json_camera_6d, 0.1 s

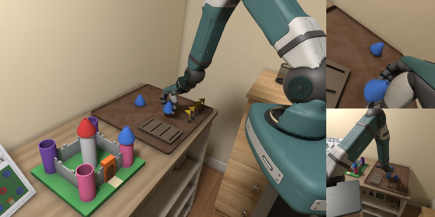R 26 -1 995, -7 85 52, -56 -46 69, 47, tips 15 14 124, 21 77 125, 4 76 126. Base. Camera 557, 9 -86 -51
{"arm": {"position": [0.026, -0.001, 0.995], "rotation": [-0.825, 0.245, -0.510, -0.562, -0.464, 0.685], "gripper": 0.047, "thumb": [0.015, 0.014, 0.124], "index": [0.021, 0.077, 0.125], "middle": [0.004, 0.076, 0.126]}, "base": [0.000, 0.000, 0.000]}

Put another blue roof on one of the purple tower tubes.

{"arm": {"position": [0.026, -0.001, 0.996], "rotation": [-0.823, 0.244, -0.512, -0.563, -0.463, 0.685], "gripper": 0.032, "thumb": [0.015, 0.019, 0.124], "index": [0.021, 0.072, 0.125], "middle": [0.004, 0.072, 0.125]}, "base": [0.000, 0.000, 0.000]}
